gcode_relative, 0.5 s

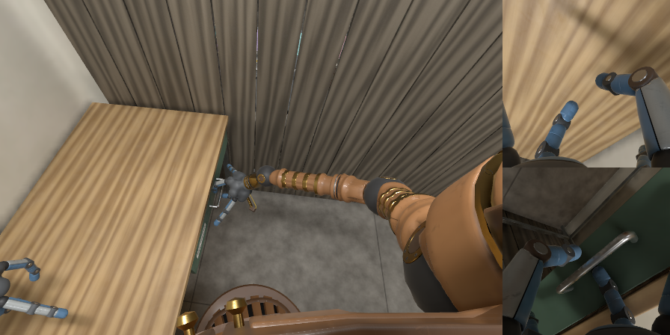R 632 -17 729, 27 65 -71, 28 65 71, 31, tips 0 -23 179, 146 0 158, -1 28 180, -144 0 159. L 343 556 997, 13 -6 -99, -79 60 -14, 44, tips 0 32 179, 146 0 157, 0 -32 179, -146 0 157. Base. Head -15 57. Camera 102 -16 1739, 52 -14 -84, -26 -97 0

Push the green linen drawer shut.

T1 G91 G1 X-1.0 Y-3.2 Z-0.2 A0.0 B0.0 C0.0 S27.6
T1 M100 (middle) 0.6 -4.4 -1.5
T1 M100 (ring) -1.1 0.0 -1.1
